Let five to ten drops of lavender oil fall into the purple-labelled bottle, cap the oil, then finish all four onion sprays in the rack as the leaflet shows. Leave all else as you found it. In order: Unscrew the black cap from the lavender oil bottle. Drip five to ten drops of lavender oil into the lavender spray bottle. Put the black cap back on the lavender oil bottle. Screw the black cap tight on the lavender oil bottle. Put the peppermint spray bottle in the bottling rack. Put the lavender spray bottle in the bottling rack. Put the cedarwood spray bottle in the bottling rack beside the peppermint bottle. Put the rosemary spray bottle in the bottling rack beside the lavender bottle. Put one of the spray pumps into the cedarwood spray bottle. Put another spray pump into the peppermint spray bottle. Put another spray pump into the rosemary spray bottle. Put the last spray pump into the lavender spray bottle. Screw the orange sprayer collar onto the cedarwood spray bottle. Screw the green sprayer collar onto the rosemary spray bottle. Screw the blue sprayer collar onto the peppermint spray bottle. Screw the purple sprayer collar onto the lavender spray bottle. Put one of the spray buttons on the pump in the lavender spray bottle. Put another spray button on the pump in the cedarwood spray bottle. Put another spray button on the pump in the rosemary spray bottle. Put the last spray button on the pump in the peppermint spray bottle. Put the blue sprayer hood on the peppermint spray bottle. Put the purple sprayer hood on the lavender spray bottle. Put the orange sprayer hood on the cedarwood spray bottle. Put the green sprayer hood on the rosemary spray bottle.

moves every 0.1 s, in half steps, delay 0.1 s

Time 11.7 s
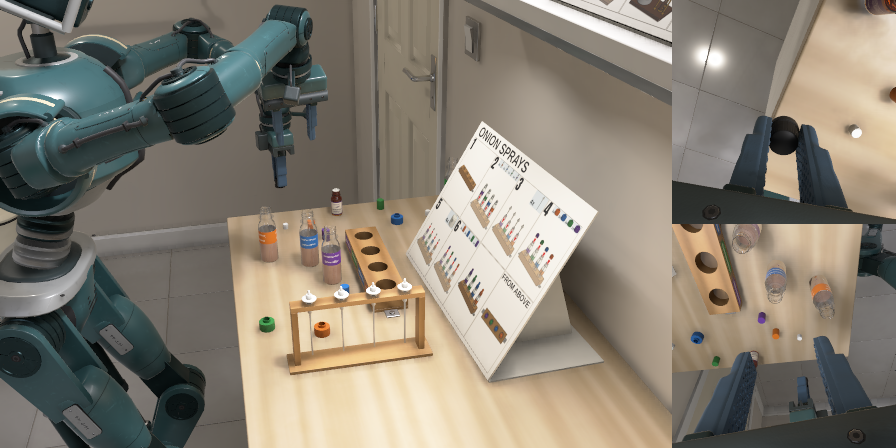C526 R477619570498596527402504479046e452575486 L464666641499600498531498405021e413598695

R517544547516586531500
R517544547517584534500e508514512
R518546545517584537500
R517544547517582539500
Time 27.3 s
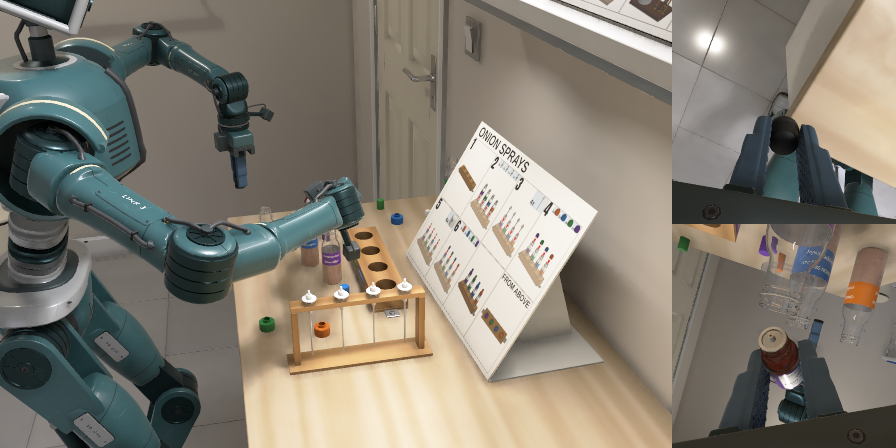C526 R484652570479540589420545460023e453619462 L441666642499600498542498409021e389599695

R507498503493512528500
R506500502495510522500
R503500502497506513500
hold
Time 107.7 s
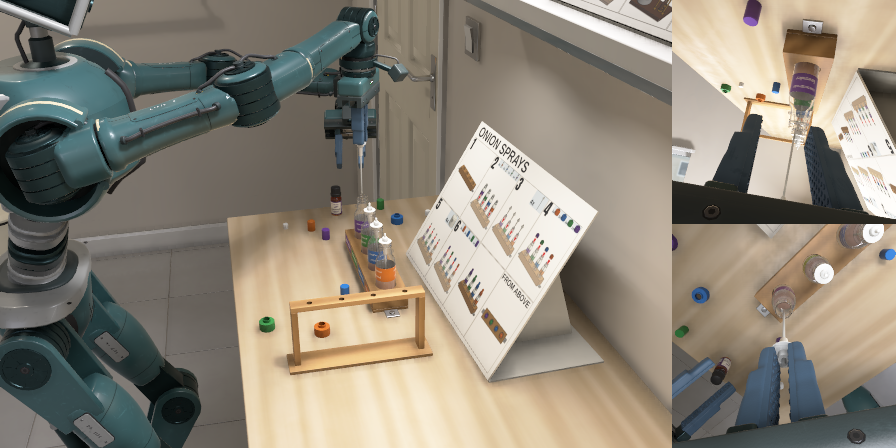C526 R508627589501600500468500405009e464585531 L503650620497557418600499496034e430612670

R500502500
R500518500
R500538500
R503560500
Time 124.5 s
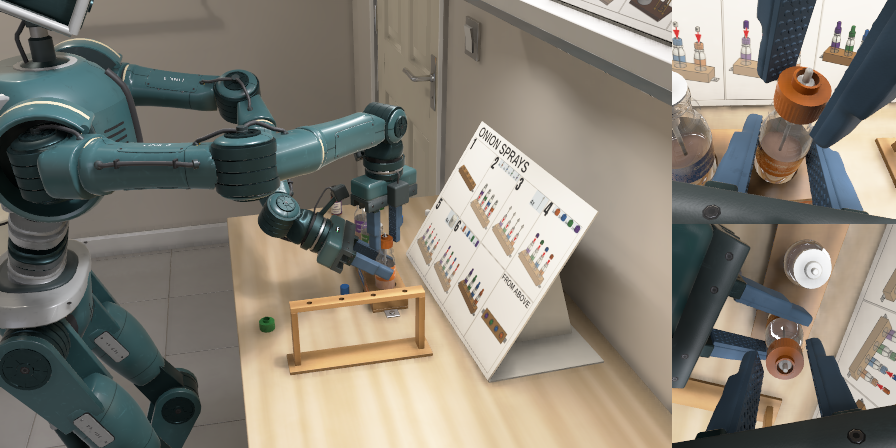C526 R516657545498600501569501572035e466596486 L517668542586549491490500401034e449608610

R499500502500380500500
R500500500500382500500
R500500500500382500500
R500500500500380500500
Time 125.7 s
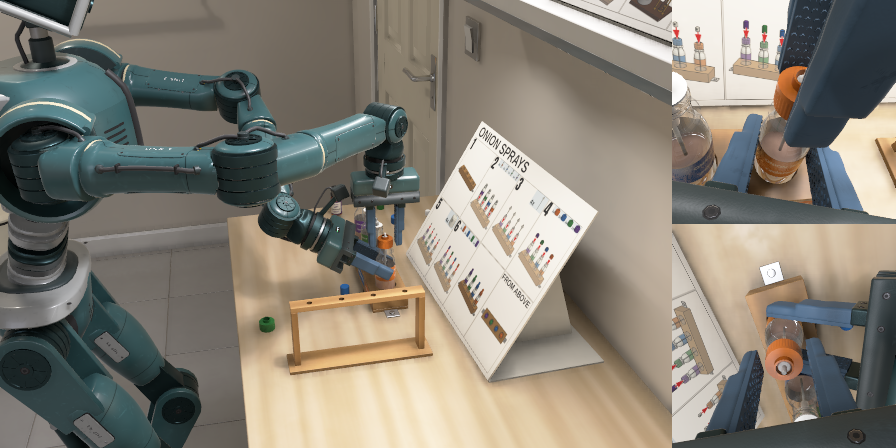C526 R514657541500600499403500476035e467598486 L517668542586550491490500401034e449608610

R499500502500390500500
R500498500500406500465
R500500500500442500500
hold
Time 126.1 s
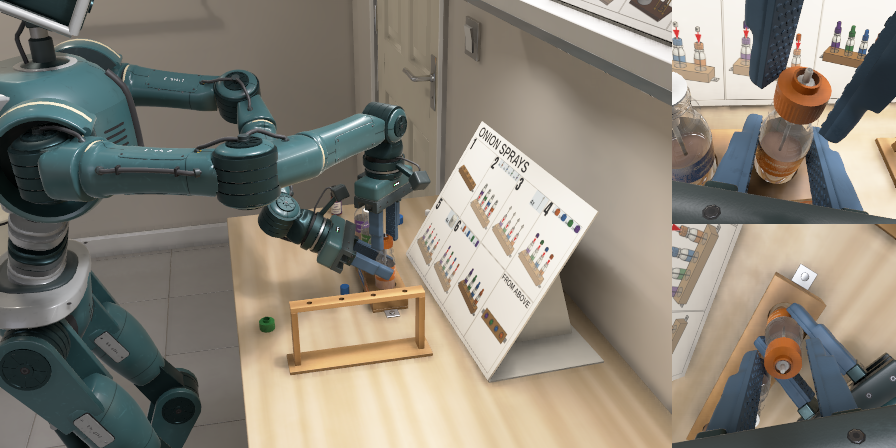C526 R516657540501600499448500415031e467599486 L517668542586550491490500401034e449608610

hold
R500500500500506500500
R500502500500538500500
R500502500500572500500
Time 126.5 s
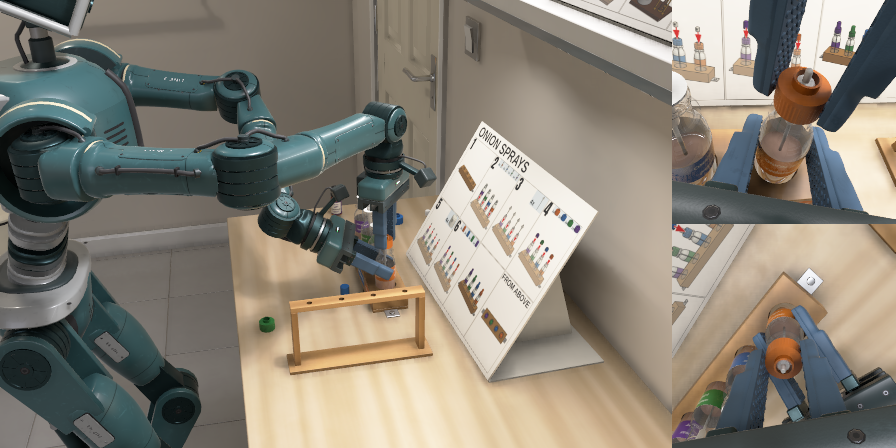C526 R516657540501600500455500411026e467599486 L517668542586549491490500401034e449608610

R500502500500598500500
R500502500500610500500e498490499
R499500502500616500500
R499500502500618500500
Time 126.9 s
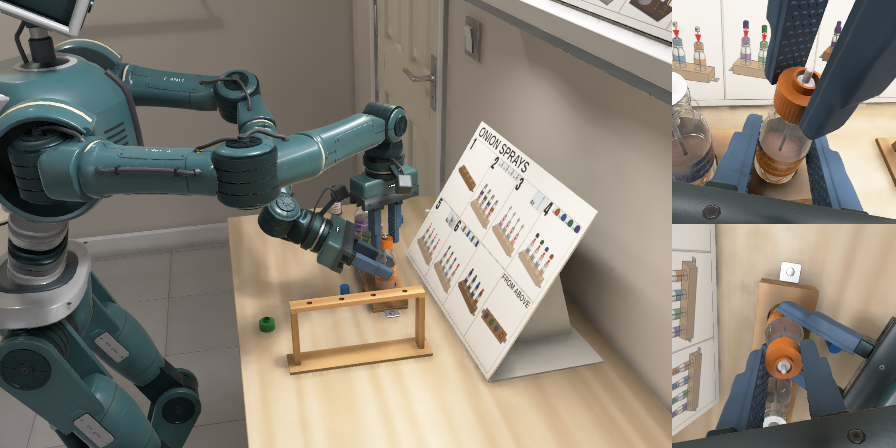C526 R514657541501600499411500455026e467598486 L517668542586550491490500401034e449608610

R500500500500616500500
R500500500503616500500
R500500500503616500500
R500500500500616500500
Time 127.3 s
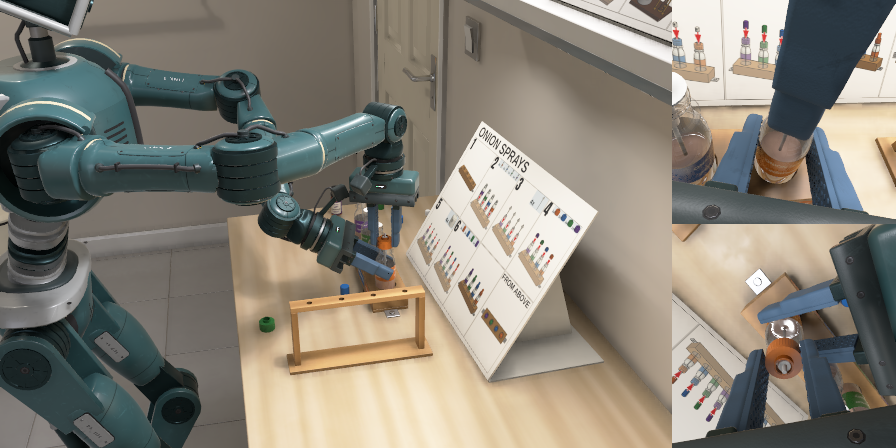C526 R513657542500600498407501536026e467597486 L517668542586550491490500401034e449608610

R499500502500618500500
R499500502500618500500
R499498502502616501500
R499498502502616501500
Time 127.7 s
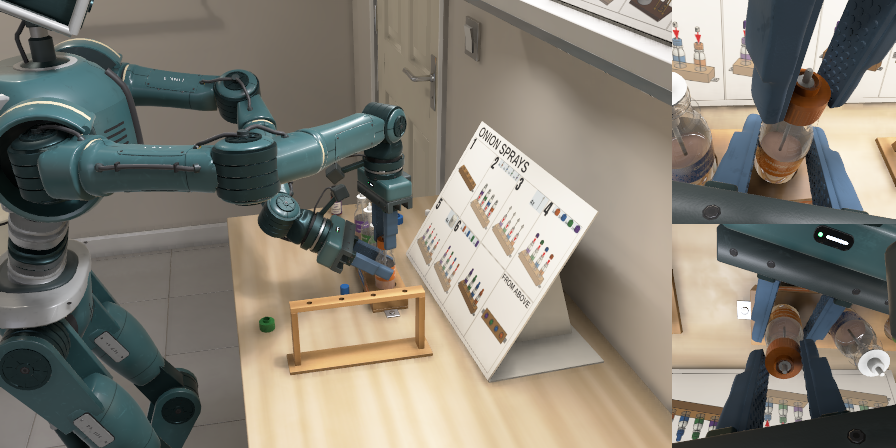C526 R513657544499600498465501593026e467597486 L517668542586549491490500401034e449608610

R499498502503616500500e498492496
R499498502503616500500
R500496503502618501500
R500496503500618500500
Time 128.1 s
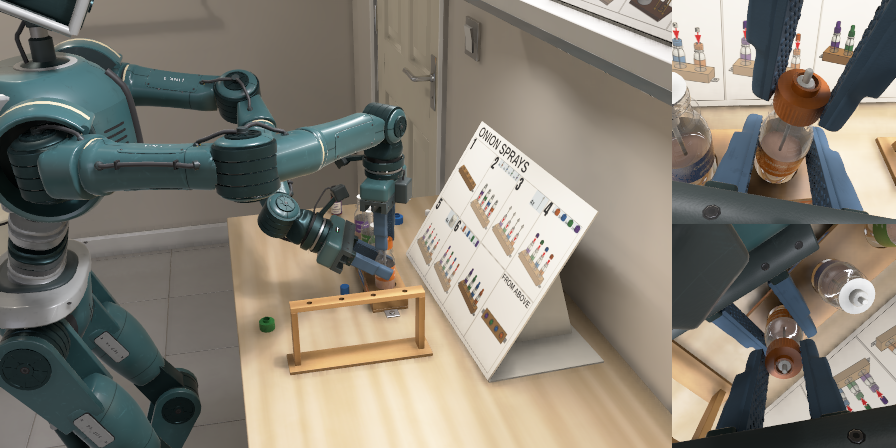C526 R515657545498600500545501589026e466596486 L517668542587549491490500401034e449608609

R500498503501616498500
R502498501501614498500
R502498501501610498500
R500498500500596500500
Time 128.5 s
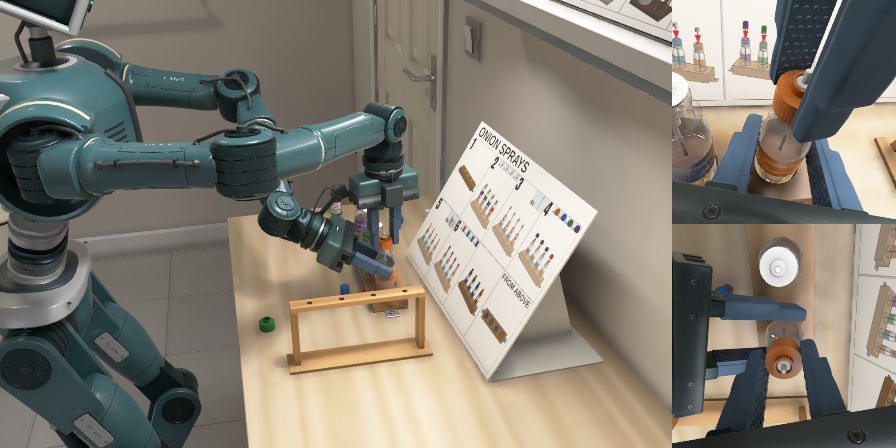C526 R517657545499600501598500517026e466596487 L517668542586550490489499401034e449608610

R500498497500560500500
R501498498
hold
hold
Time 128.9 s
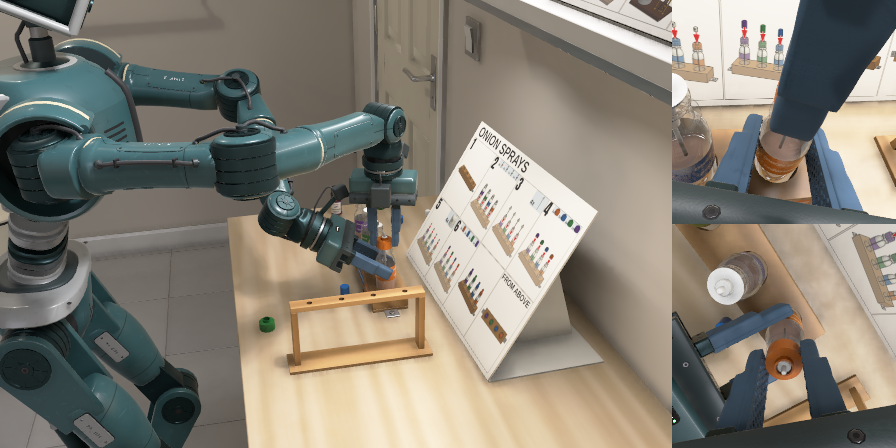C526 R518657544500600502599500483026e466595486 L517668542586550490489500401034e449608610

hold
hold
hold
hold
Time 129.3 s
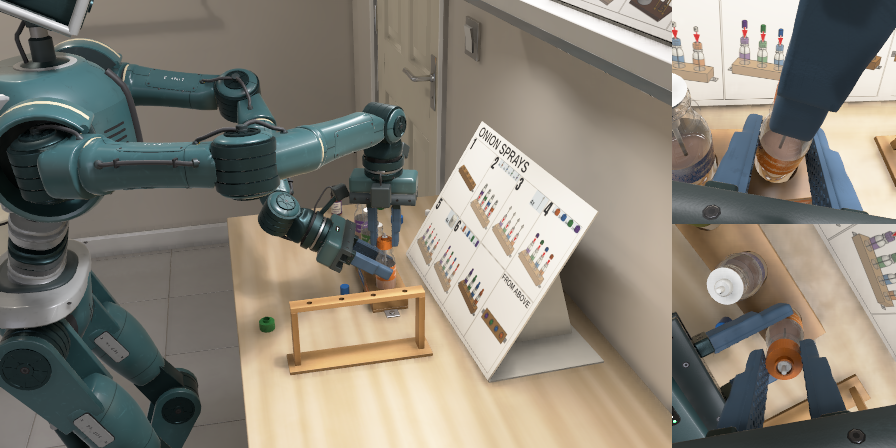C526 R518657544500600502599500483026e466595486 L517668542586550490489500401034e449608610

hold
hold
hold
R501498498499504502514 L502500501500498500515
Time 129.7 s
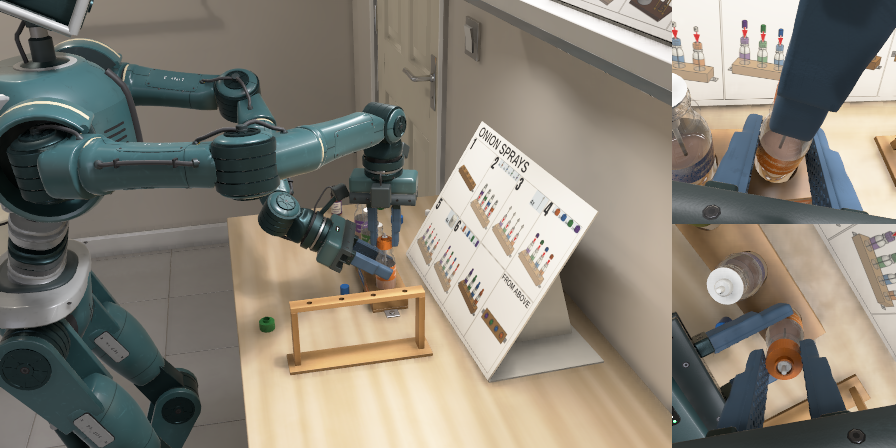C526 R518657544500600502599500483026e466595486 L517668542586550490489500401034e449608610

R501496498499504502513
R499498502500502500500
R499500502
hold
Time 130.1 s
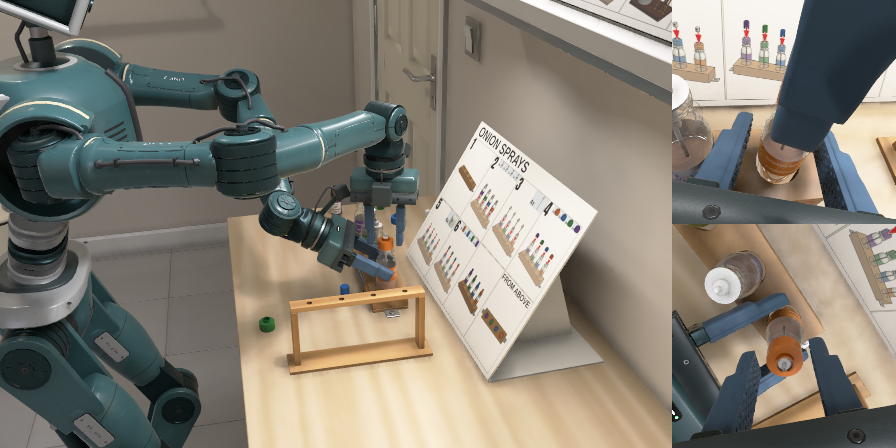C526 R518657544500600501598500482039e466595487 L517668542586550491489500401049e449608610

hold
L490494503
L475484503
R498490499 L453472508500496500500
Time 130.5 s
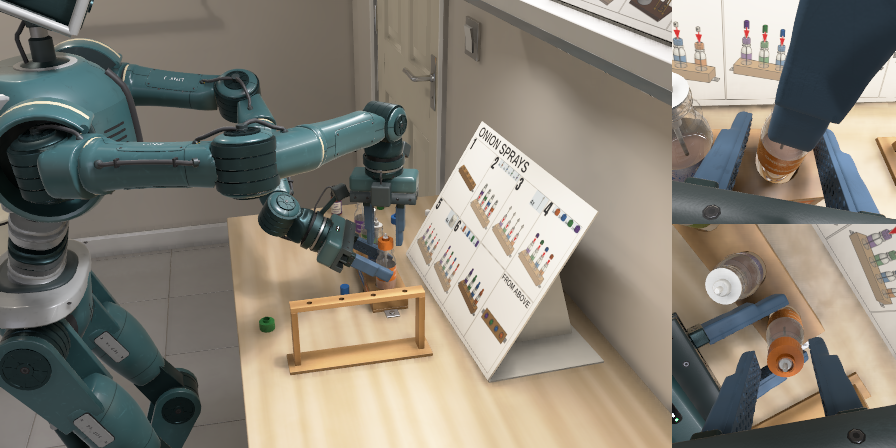C526 R518657544500600502598500482039e466595486 L516668542586550491490500401049e449607610

R498472499500498500500 L432462518500492500500
R491456498500488500505 L434466542500486500500
R479450494500472500500 L454480576500478500500
R456464485500454500500e486476463 L473494601500474500500
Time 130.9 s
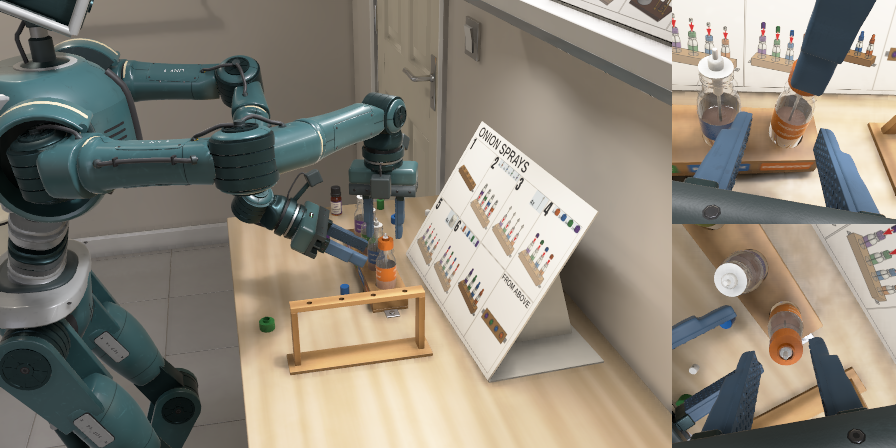C526 R517652544500600502599500485039e466593486 L504661546586550495495499400049e450601615

R429492474500436500500e478488441 L481498613501476498500
R409518466499422502500e469502427 L485500598501480498500
R400530461499416502500 L490502574500486500500
R399534460502414501500 L495504545500492500500
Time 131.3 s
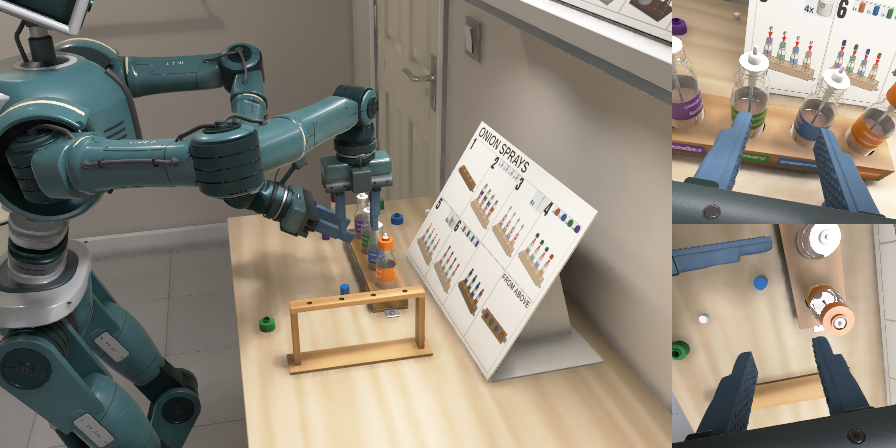C526 R500650539500600501594500535044e460591471 L499660568586550510512499401049e449599630

R397534459502412501500 L498502522
R398534462499410502500
R399538466499408502500
R408548470499414502500
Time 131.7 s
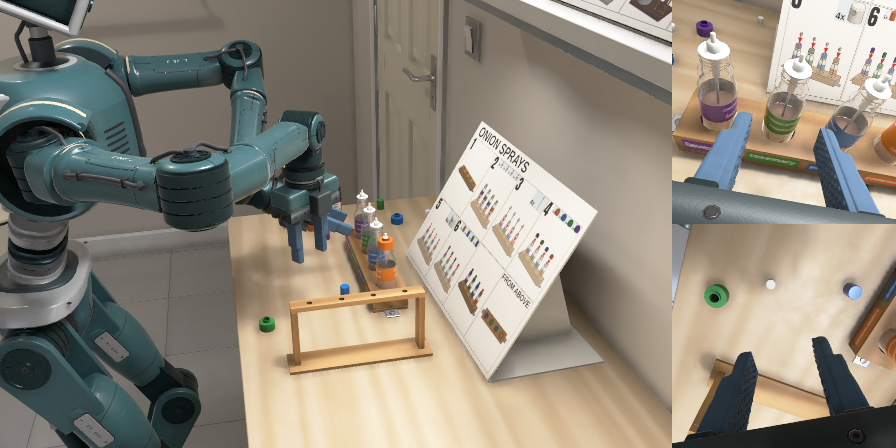C526 R481656532499600501561500579044e453594460 L499661573586550512514499401049e449598631

R424564473500426503500e471520466
R447566480500446503500
R472558490500470500500
R490538497
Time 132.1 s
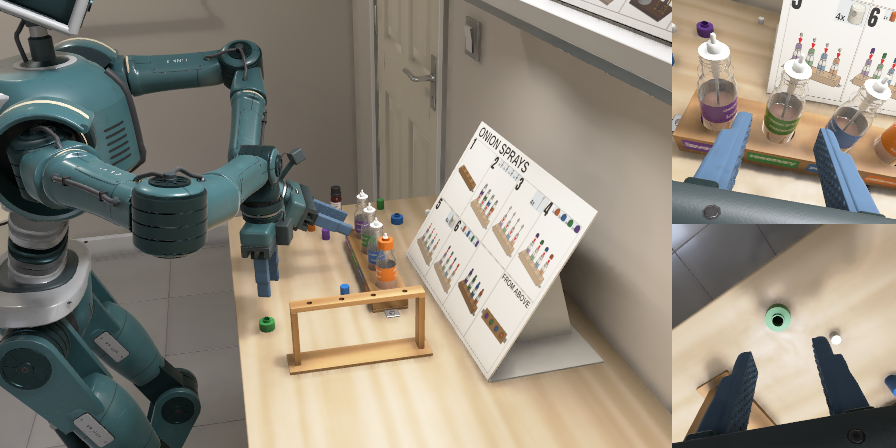C526 R463667526498600500512500599044e447599452 L499661573586549512514499401049e449598631

R498518499500498500500
hold
hold
hold
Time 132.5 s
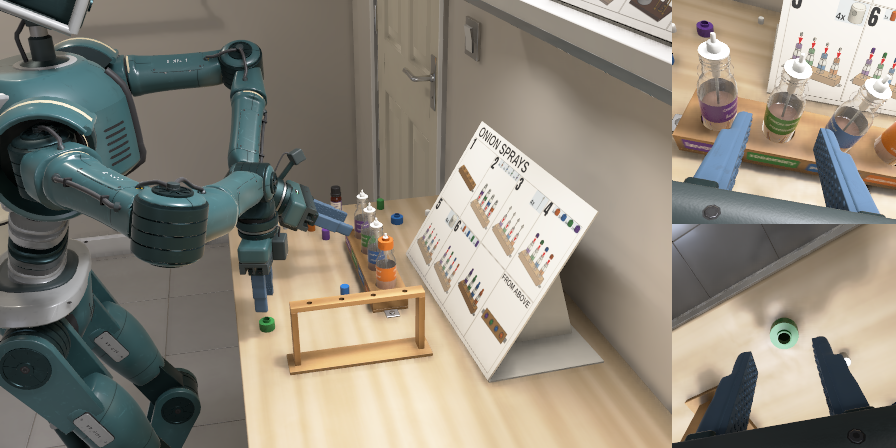C526 R462673526498600500507500600044e447601452 L499661573586550512514499401049e449598631

hold
hold
hold
R502512501
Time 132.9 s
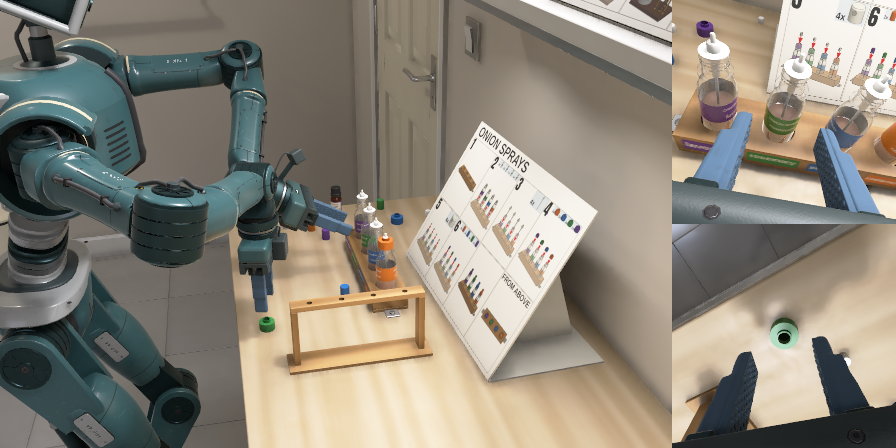C526 R462673526498600500507500600044e447601452 L499661573586550512514499401049e449598631

R502526501
R498540499
R498544499
R500540500
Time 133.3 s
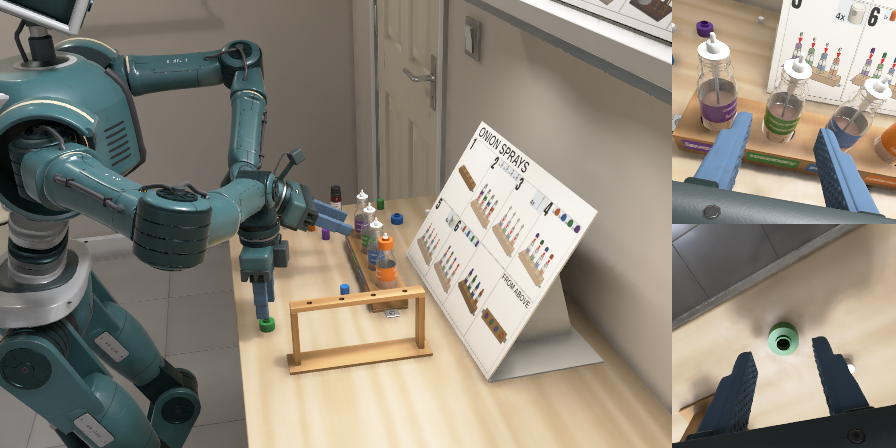C526 R462677526498600500507501600044e447603453 L499661573586550512514499401049e449598631

R500534500
R500522500
R500510500
hold
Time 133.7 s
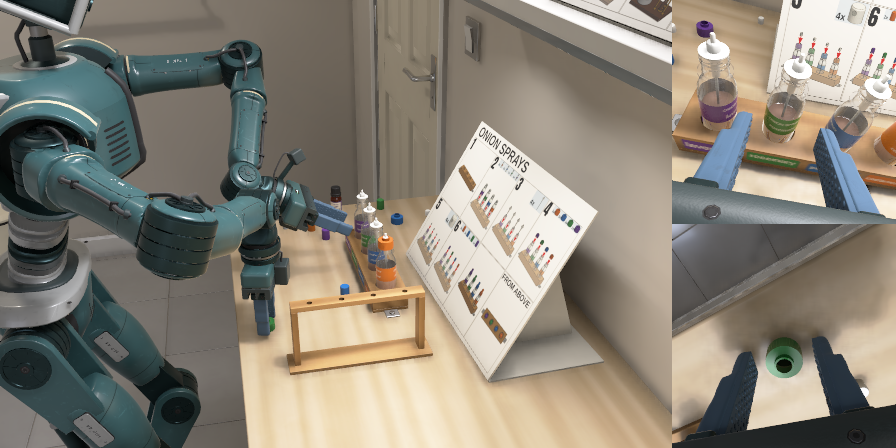C526 R462684526498600500507501600044e448606454 L499661573586550512514499401049e449598631

hold
R500500500500500500460
R500500500500500500460
R500500500500500500462
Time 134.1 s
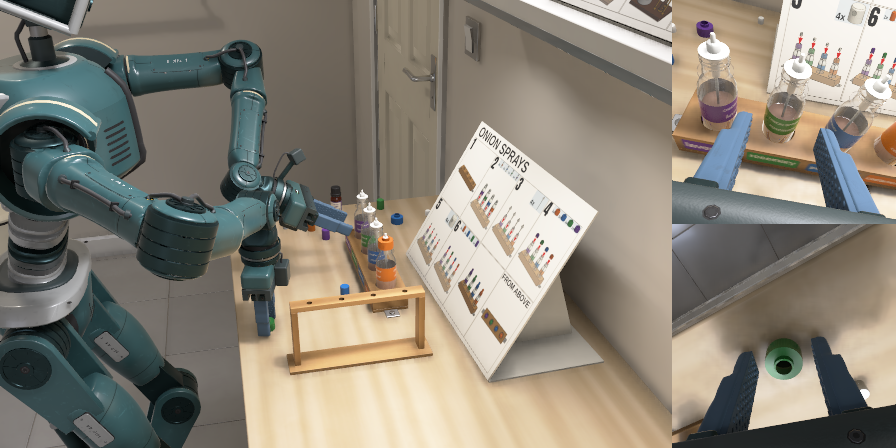C526 R462685526498600500507500600033e448606454 L499661573586550512514499401049e449598631

hold
hold
hold
hold
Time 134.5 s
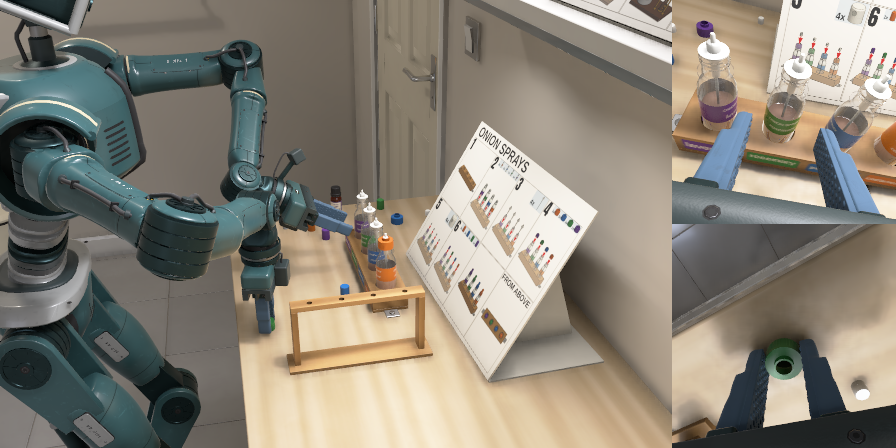C526 R462685526498600500507500600026e448606454 L499661573586550512514499401049e449598631

hold
hold
hold
R499502502
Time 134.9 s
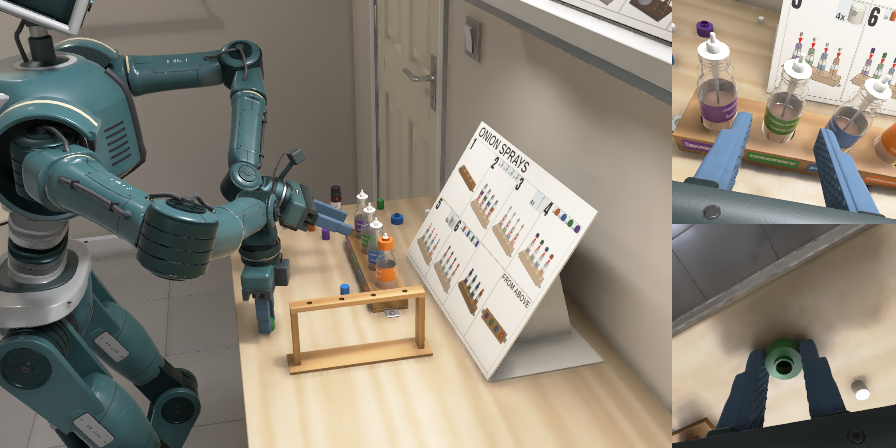C526 R462685526498600500507500600026e448606454 L499661573586550512514499401049e449598631

hold
hold
hold
hold
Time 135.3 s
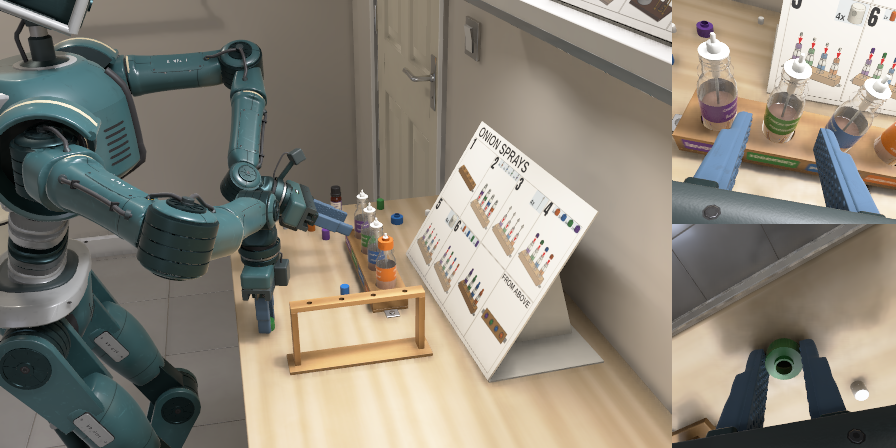C526 R462685526498600500507500600026e448606454 L499661573586550512514499401049e449598631

hold
hold
R499484502500496500500 L484500508
R502464504500488500500 L465502515
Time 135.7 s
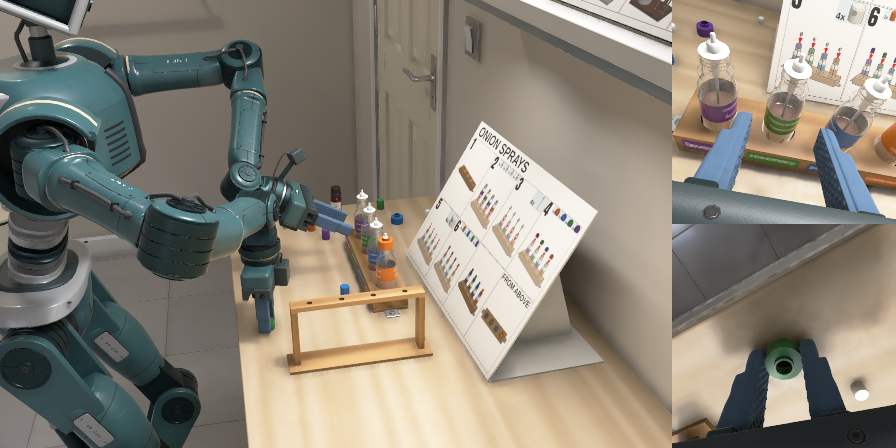C526 R462685526498600500507500600026e448606454 L499661573586550512514499401049e449598631

R513438516500470500500 L443500526
R526424528500450500500e522462520 L434500532
R540428542500430500500e531460538 L441500529
R550442553500418500500 L457502522
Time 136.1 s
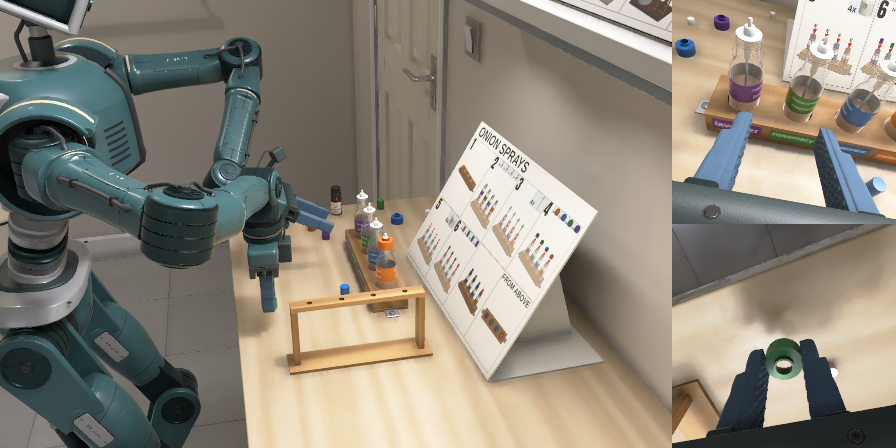C526 R464674529499600500486500599026e450601455 L488661577586549512514499401049e448598635

R558452562500412500500 L478500511
R563458566500412500500
R564464567500412500500 L500500500
R564466567500412500500
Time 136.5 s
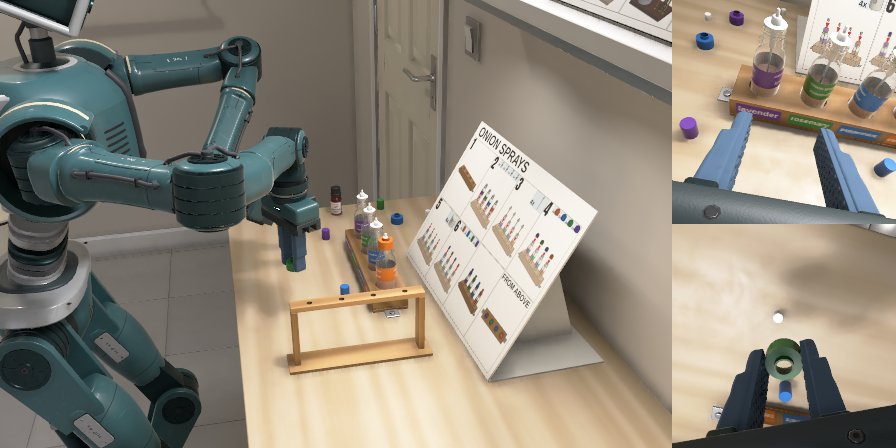C526 R476662541499600498426500568026e461596471 L483661580586549512514499401049e448598637

R562464567501412498500
R563464568501410498500e529484579
R563464568501412498500
R563462568501412498500
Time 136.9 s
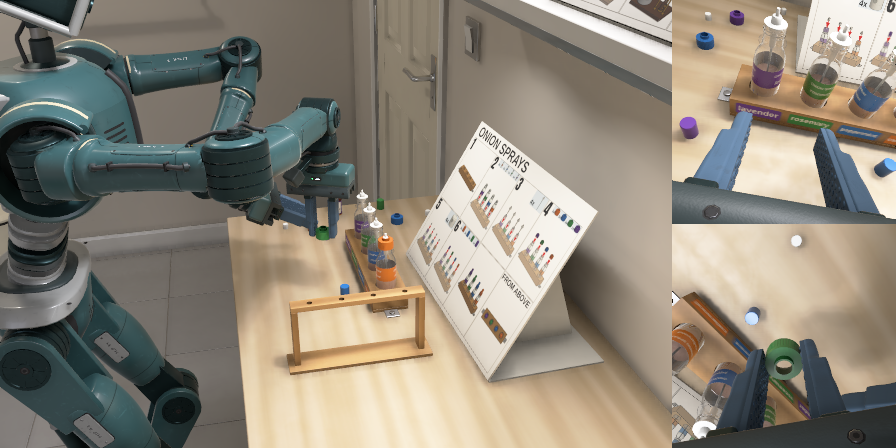C526 R488655552500600498402500518026e465594483 L483661580586550512514500401049e448598637

R565460570501416498500
R565464570500420500500
R558478562500428500500
R545496549501440498500
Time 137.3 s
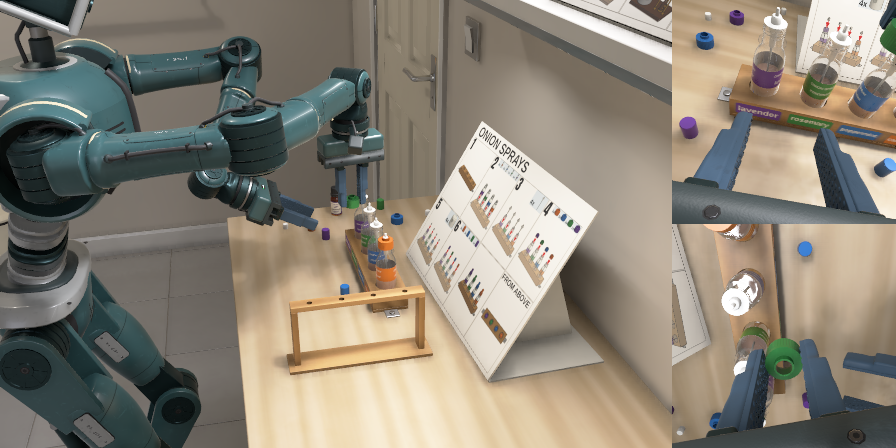C526 R502647566500600499409500459026e469592502 L483661580586550512514500401049e448598637

R529518528501464498500
R516530512500484497500
R506524502
hold
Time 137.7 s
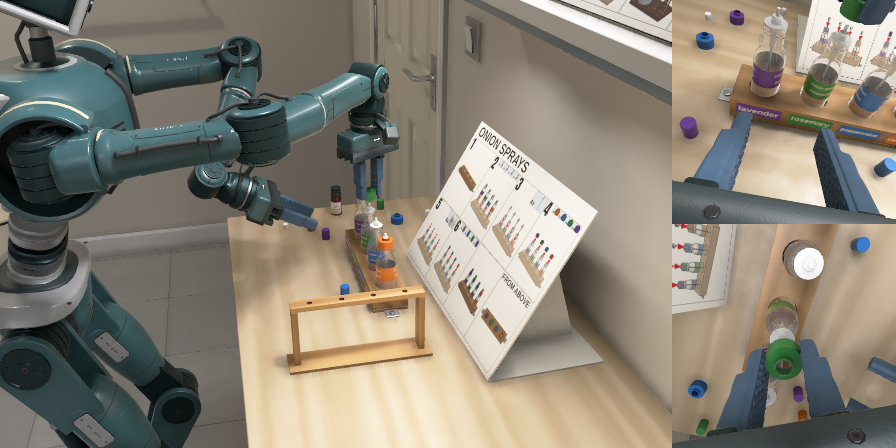C526 R510649573501600499424500435026e469594513 L483661580586550512514499401049e448598637

hold
hold
hold
hold
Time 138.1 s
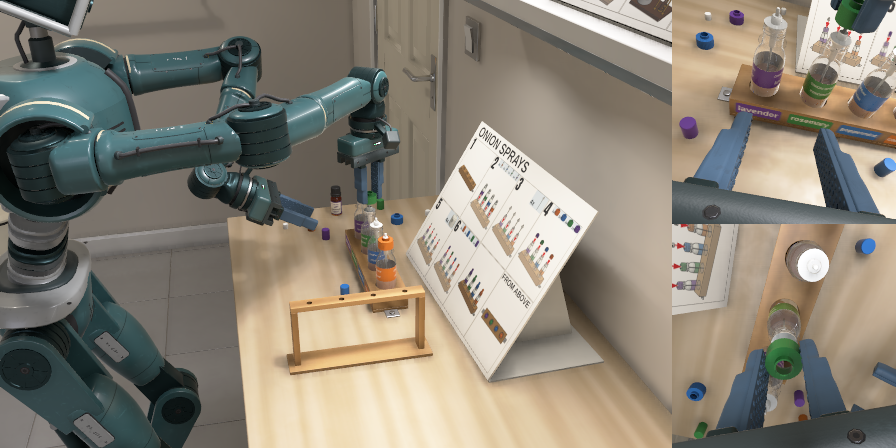C526 R510650573501600499425500434026e469595512 L483661580586550512514499401049e448598637

hold
hold
R501502498
R500506500
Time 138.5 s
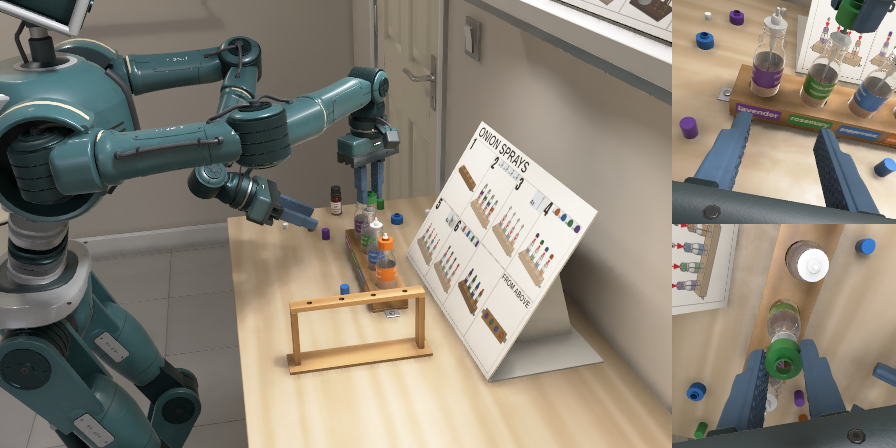C526 R510650573501600499424500434026e469595512 L483661580586550512514499401049e448598637

R500510500
R500512500
R500512500
R500510500
